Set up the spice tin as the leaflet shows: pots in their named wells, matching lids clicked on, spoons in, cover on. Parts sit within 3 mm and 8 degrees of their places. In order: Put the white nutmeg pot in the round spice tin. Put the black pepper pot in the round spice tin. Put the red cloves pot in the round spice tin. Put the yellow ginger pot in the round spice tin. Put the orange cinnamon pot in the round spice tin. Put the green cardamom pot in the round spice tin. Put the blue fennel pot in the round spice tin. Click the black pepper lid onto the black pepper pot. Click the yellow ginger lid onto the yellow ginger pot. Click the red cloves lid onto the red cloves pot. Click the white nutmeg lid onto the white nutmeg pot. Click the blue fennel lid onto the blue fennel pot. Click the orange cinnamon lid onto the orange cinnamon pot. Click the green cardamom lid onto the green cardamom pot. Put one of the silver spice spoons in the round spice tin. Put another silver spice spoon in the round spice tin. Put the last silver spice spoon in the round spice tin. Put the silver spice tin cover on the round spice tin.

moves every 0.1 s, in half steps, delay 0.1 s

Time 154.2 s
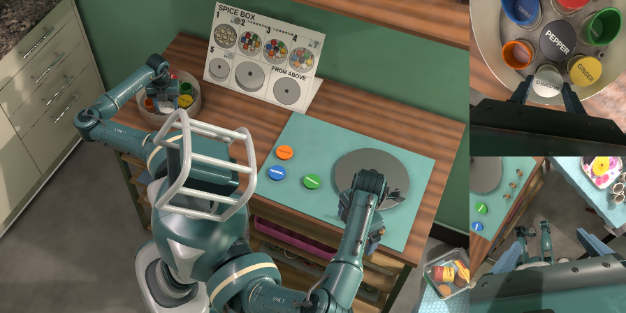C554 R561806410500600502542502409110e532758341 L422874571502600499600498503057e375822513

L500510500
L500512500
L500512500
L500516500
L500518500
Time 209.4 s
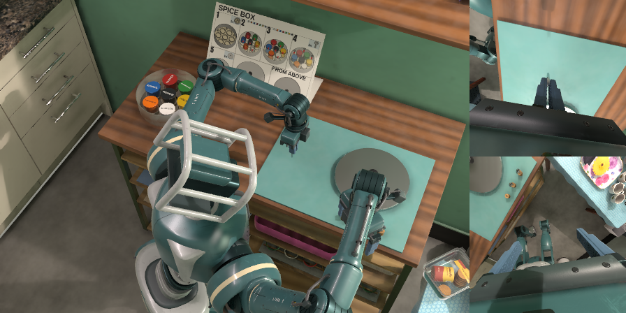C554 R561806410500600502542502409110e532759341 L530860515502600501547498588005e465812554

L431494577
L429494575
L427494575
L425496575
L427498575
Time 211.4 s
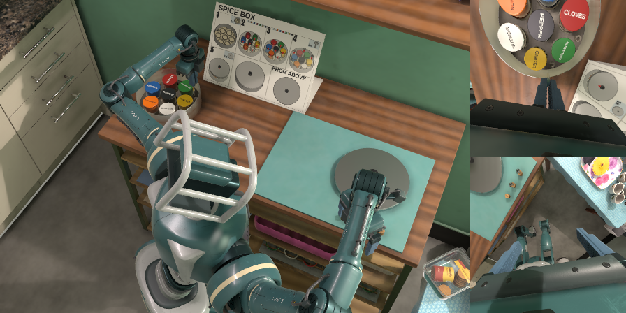C554 R561805410500600502542502409110e532758341 L445857588502600501548498588005e392819537

L416502556e493500492
L416498560e502498502
L418498560
L422502555
L429508549
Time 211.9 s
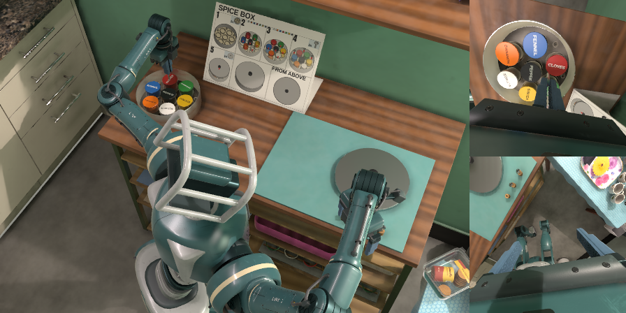C554 R561806410500600502542502409110e532759341 L419857604502600500548499588005e392818537

L452524531502500500500
L477538516
L492536507
L498526502
L500514500
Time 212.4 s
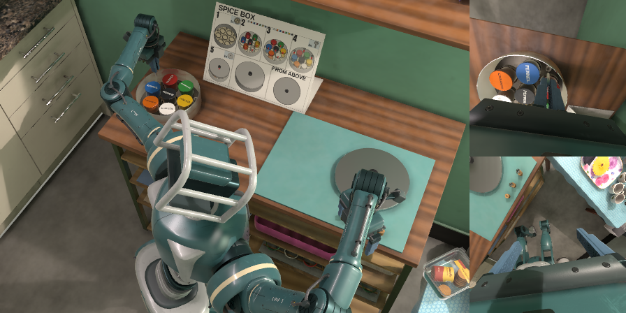C554 R561806410500600502542502409110e532759341 L410863610502600501548498588005e393817538

hold
hold
hold
L500504500
L500510502
L502516502
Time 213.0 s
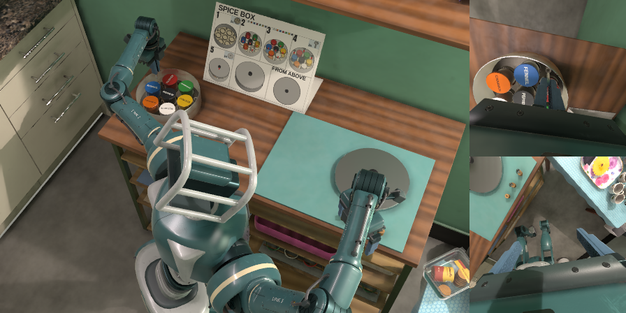C554 R561806410500600502542502409110e532759341 L410866610502600501548498588005e393817537

L504520502
L502520500
L500514500
L500506500
Le502508502
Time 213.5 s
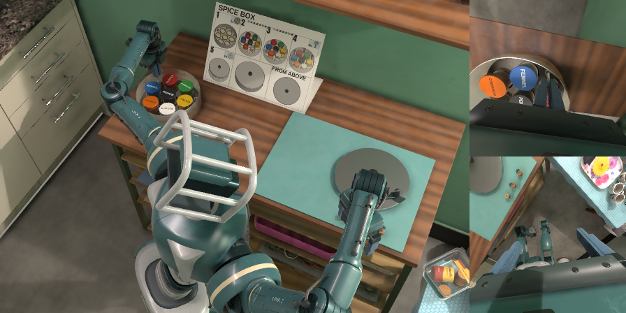C554 R561806410500600502542502409110e532759341 L411870611502600501548498588005e393818538

hold
hold
L498502500
L496506500
L498508500
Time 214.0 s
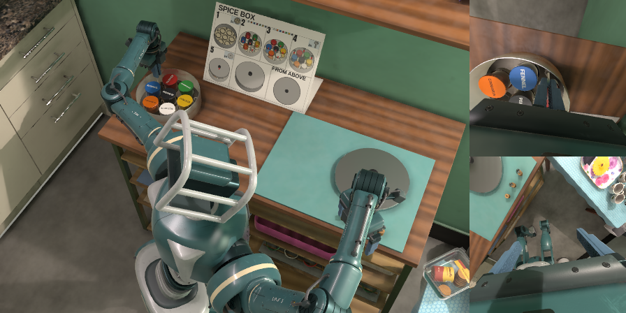C554 R561806410500600502542502409110e532759341 L411870611502600501548498588005e393819538

L500508500
L500510500
L498512500
L500512500
L500510498
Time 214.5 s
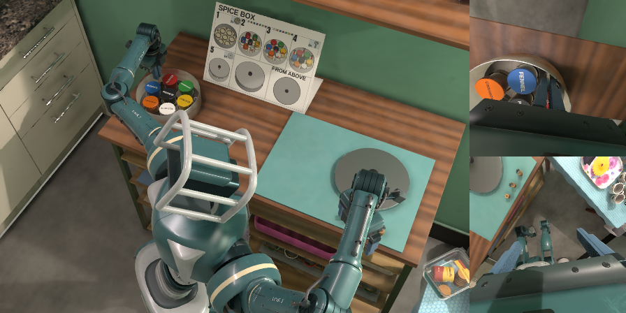C554 R561806410500600502542502409110e532759341 L410873611502600501548498588005e393819537

L500510500
L500508500
hold
L500502500
hold
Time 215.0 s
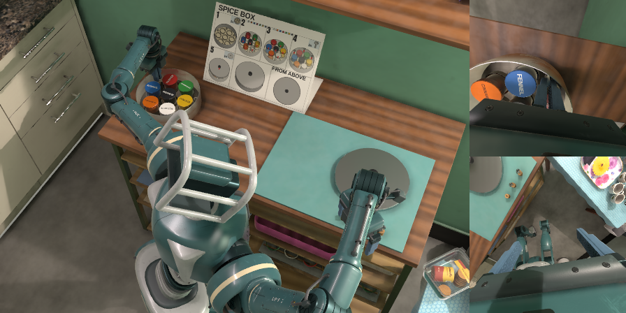C554 R561806410500600502542502409110e532759341 L410875611502600501548498588005e393819537

hold
L500502500
hold
L500502500
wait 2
L500502500500500500514
L500500500500500500505
hold
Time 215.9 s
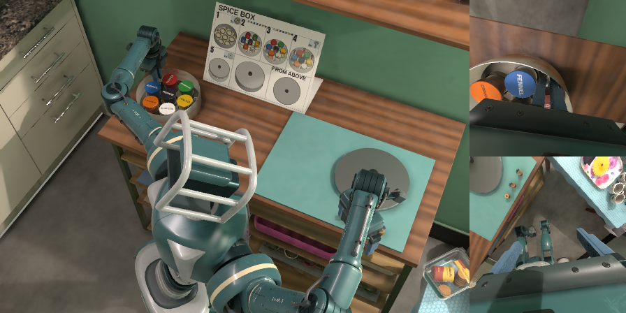C554 R561806410500600502542502409110e532759341 L410876611502600501548498588017e393819537

hold
hold
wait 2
L502494500
L502490500
L500482500
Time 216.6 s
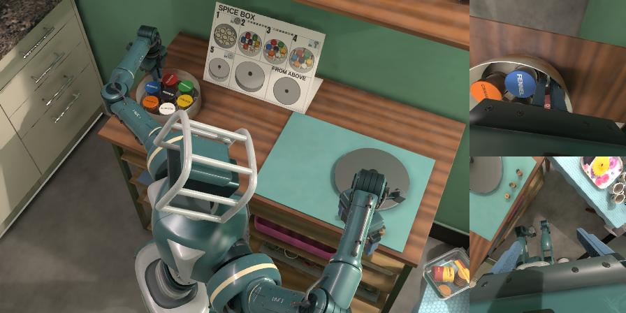C554 R561806410500600502542502409110e532759341 L410875611502600501548498588010e392819537

L500478500500500500505
L500474500
L500476500
L498480500
L498488502
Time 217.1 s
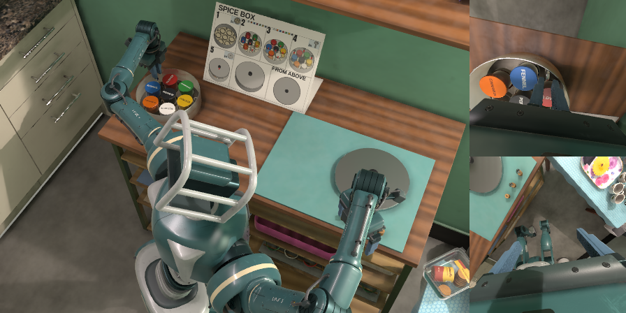C554 R561806410500600502542502409110e532759341 L410869610502600501548498588015e392818537

L500494500
hold
L500500500500500500503
hold
L500500500500500500496
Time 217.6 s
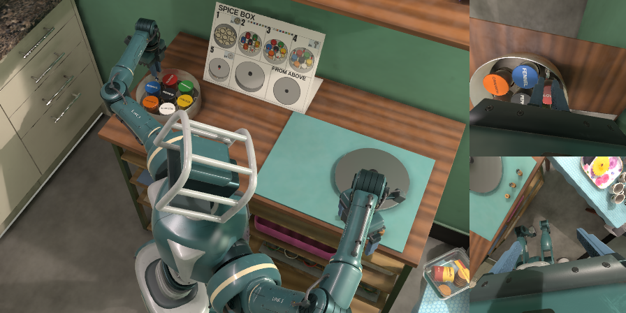C554 R561806410500600502542502409110e532759341 L410867611502600502548498588018e393818537

hold
hold
hold
L504494498
L510488495
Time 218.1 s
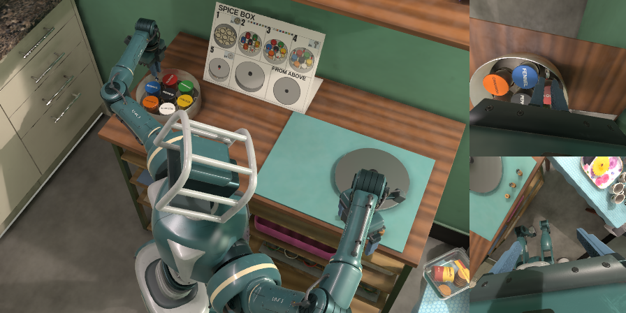C554 R561806410500600502542502409110e532759341 L410867611502600502548498588014e393818537

L521488485
L538492473500500500503e491508491
L556492464
L569494457500500500504
L579494449
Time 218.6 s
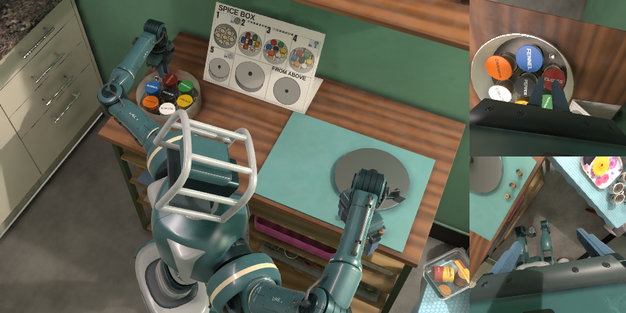C554 R561806410500600502542502409110e532758341 L422865603501600502548498588019e390818535

L584494444
L584494442e502506502
L584496442498500498504e509508507
L586496444
L590496444
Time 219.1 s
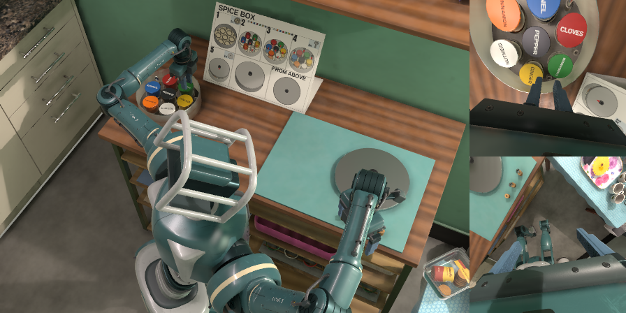C554 R561805410500600502542502409110e532758341 L445863587502600502548498588023e391819536

L588496444498498500500
L586496444500498500504
L584496444
L584496444
L586494444
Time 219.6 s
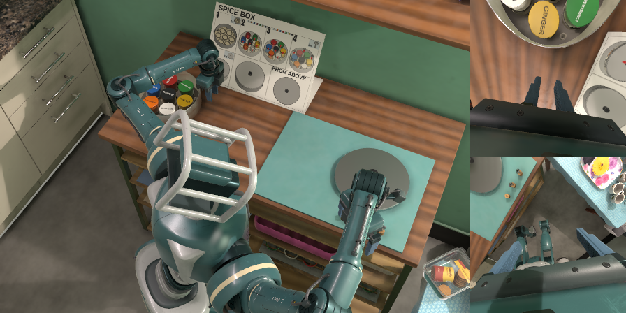C554 R561806410500600502542502409110e532758341 L469862572501600502547498588027e400817543

L588494444498500500504
L588496442
L584498440
L582498436
L582500432
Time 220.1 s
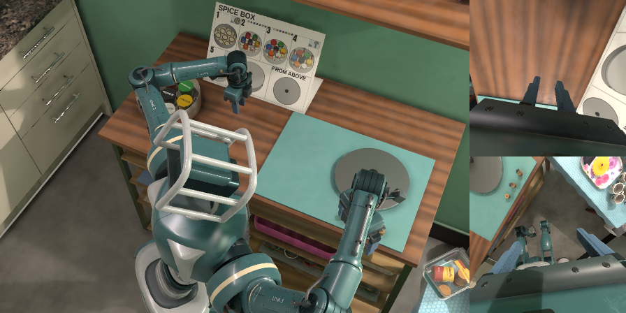C554 R561806410500600502542502409110e532758341 L490861558501600501547499588031e413816551

Re500500498 L579500429e578488523
L577500427500500498504
L575498429
L573502429
L571502427500500500497
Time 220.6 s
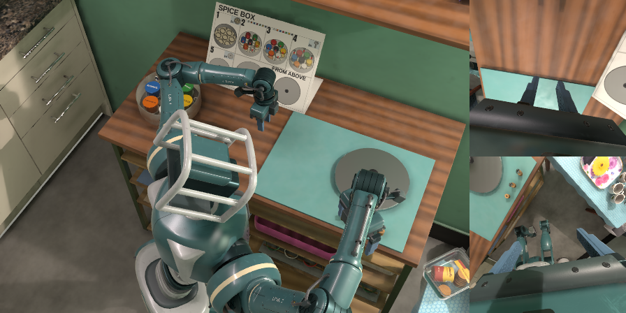C554 R561806410500600502542502409110e532758341 L513861537502600501547498588035e440814557

L571500423
L571500421
L571500421e595488484
L569502421
L567502421500498498500
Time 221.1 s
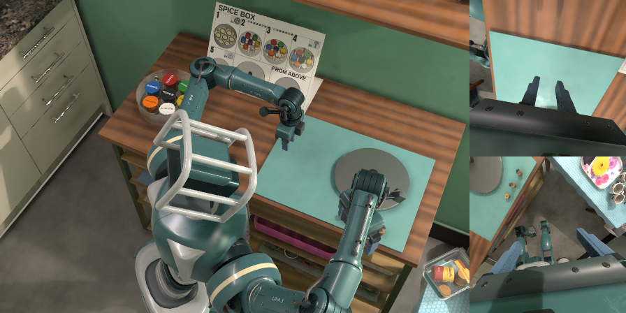C554 R561806410500600502542502409110e532758341 L530861518501600502547498588032e462812555

L567502423
L569500423500500500503
L571500423
L571500423498500498495
L569500423
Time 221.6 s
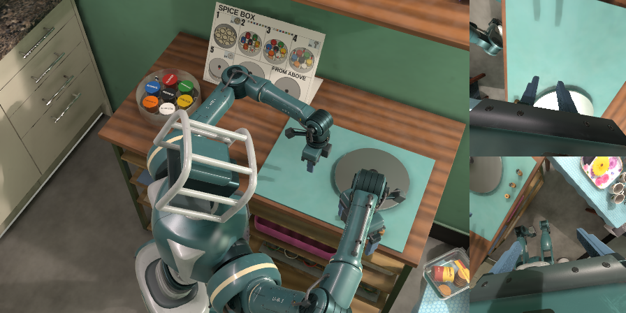C554 R561806410500600502542502409110e532758341 L549862496501600502546498589035e487811544

L567502423
L567504421
L567504421
L567504423
L569504425
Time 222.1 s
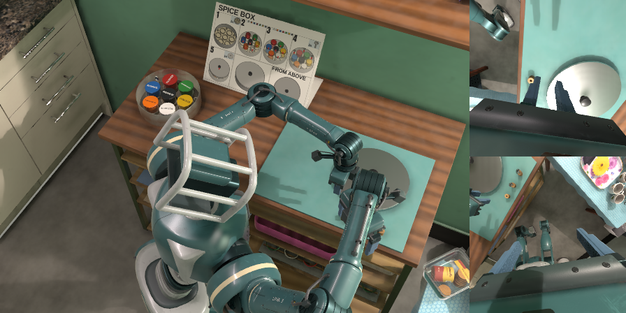C554 R561806410500600502542502409110e532758341 L569862473501600501546499589029e510811520

L565506429
L560506436500500498503
L547512451
L534520466500498498496
L519524483
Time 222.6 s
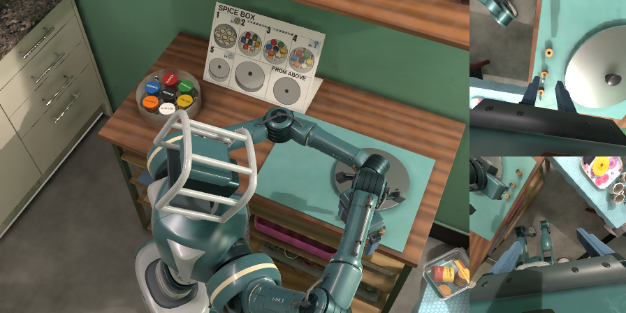C554 R561806410500600502542502409110e532758341 L582865458501600501546499589032e518812501

L506520496
L500512500
hold
hold
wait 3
L500506500500500500496
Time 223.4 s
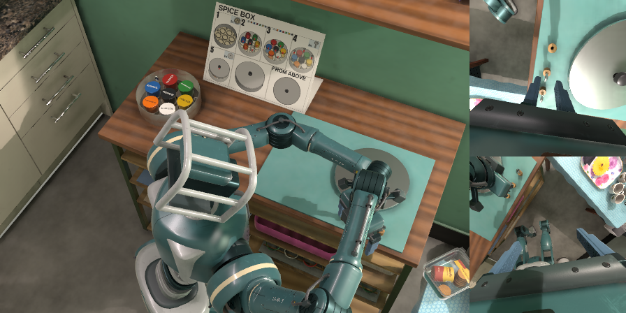C554 R561806410500600502542502409110e532758341 L583868457502600501545498589028e519814498

L498514498500500500491
L496524496
L498530498
L500526498
L500518500
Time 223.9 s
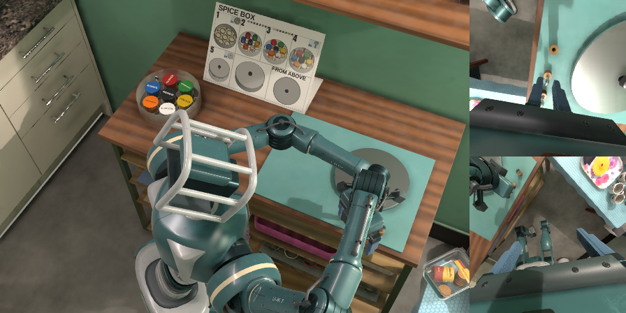C554 R561806410500600502542502409110e532758341 L583873456502600501545498589019e519817498

L498508500
L498502500500500500503
L500500500
L500500500500500500496
L500500500
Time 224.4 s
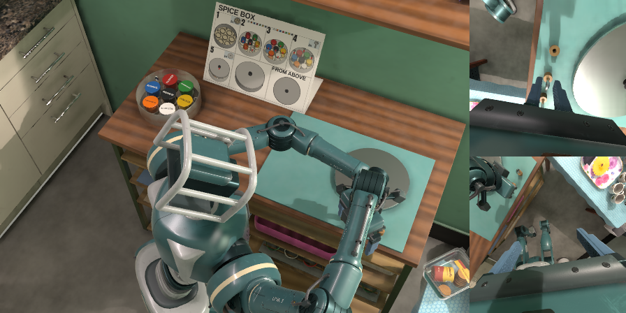C554 R561806410500600502542502409110e532758341 L583875456502600501545498589022e519818498

hold
hold
L502500500500500500495
hold
hold
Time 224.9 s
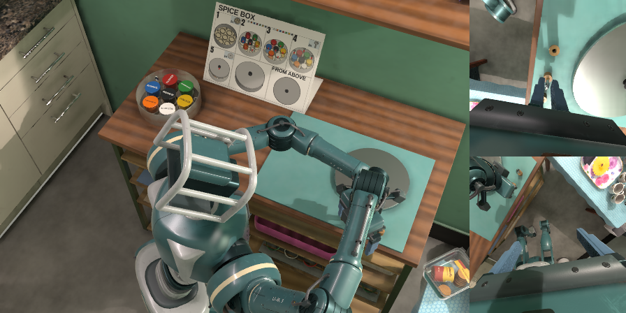C554 R561806410500600502542502409110e532758341 L583875456502600501545498589013e519818498

hold
L500500500500500500487
hold
hold
hold
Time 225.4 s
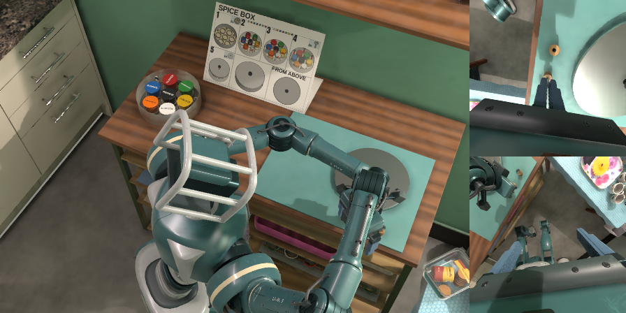C554 R561806410500600502542502409110e532758341 L583875456502600501545498589006e519818498

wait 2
L500494500
L500484500
L500472500
L500466500
L500462500
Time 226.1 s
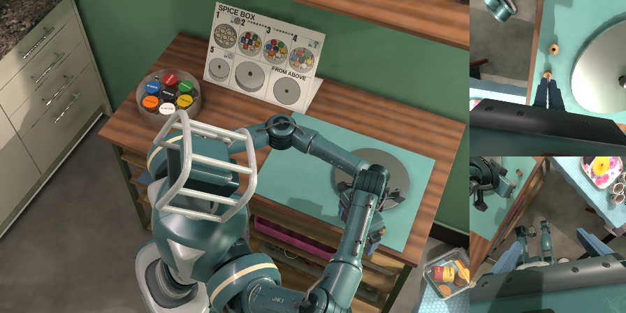C554 R561806410500600502542502409110e532758341 L583871456502600501545498589005e519816498

L500462500
L500472500
L500482500
hold
hold
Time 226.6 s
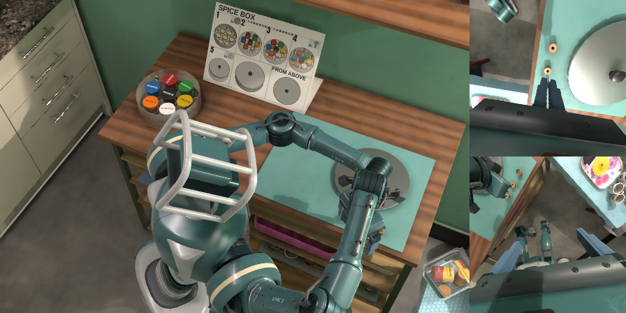C554 R561806410500600502542502409110e532758341 L583863456502600501545498589005e519812497

hold
L496492504
L491484509
L481476519
L474476532
L463484549500502502500
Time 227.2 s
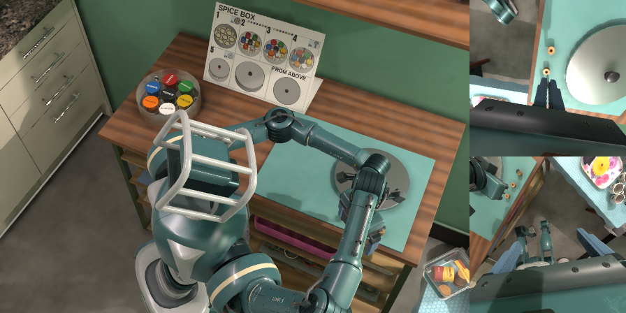C554 R561806410500600502542502409110e532758341 L580859459502600501545498589005e517809504

L450494559
L441496570
L433496575
L433498577e440494586
L435498579
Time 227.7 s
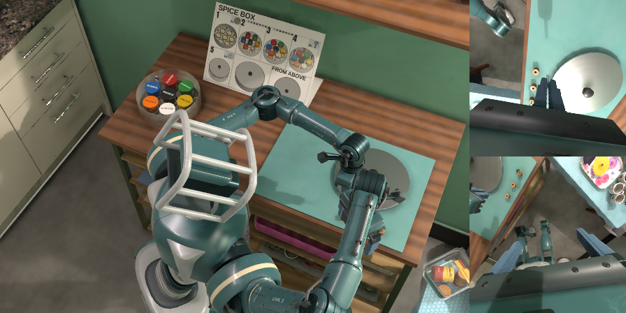C554 R561806410500600502542502409110e532759341 L567858475502600501546498589005e508809522

L435498581
L433500581
L431500579
L431500575500502500500
L433500575
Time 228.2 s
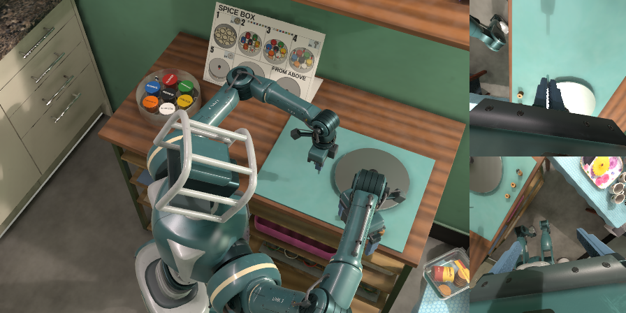C554 R561806410500600502542502409110e532759341 L547857498502600501546498589005e484809545

L435500579
L433498581500500502500
L431498581
L431500577
L431502575e407502518
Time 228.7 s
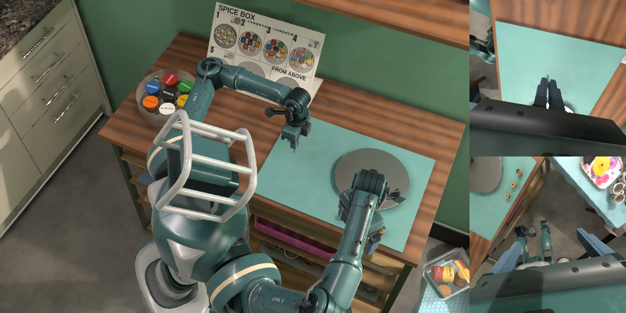C554 R561806410500600502542502409110e532759341 L531857518502600501547498588005e465811554

L431500575e407500512
L431498575500502502500
L433500575
L433500575
L431500575502500500500
